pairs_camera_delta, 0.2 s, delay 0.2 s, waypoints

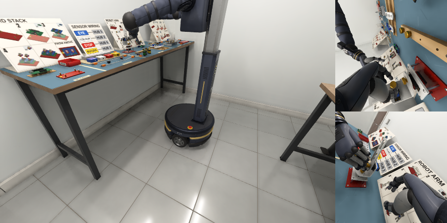R -349 -782 1419, -25 86 44, -86 1 -51, 33, tips 15 23 124, 24 71 125, 7 71 125, -10 40 66, -21 39 59. L -365 -677 1308, -79 11 60, -47 51 -71, 15, tips 15 -25 124, 15 -68 125, 6 -43 74, -10 -41 66, -21 -39 60. Base. Camera 1127, 2 -83 -55

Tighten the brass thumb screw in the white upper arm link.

R: position x=+1 y=+0 z=+1 rotation rx=+0.0 ry=+0.0 rz=+0.1 grip=-1 thumb thumb_x=+0 thumb_y=+0 thumb_z=+0 index index_x=+0 index_y=+0 index_z=+0 middle middle_x=+0 middle_y=+0 middle_z=+0 ring ring_x=+0 ring_y=+0 ring_z=+0 little little_x=+0 little_y=+0 little_z=+0 | L: position x=-1 y=+1 z=-1 rotation rx=+34.5 ry=+10.6 rz=-15.1 grip=-5 thumb thumb_x=+0 thumb_y=-1 thumb_z=+0 index index_x=+0 index_y=+4 index_z=+0 middle middle_x=+0 middle_y=+0 middle_z=+0 ring ring_x=+0 ring_y=+0 ring_z=+0 little little_x=+0 little_y=+0 little_z=+0 | base forward=+0 left=+0 turn_left=+0.0
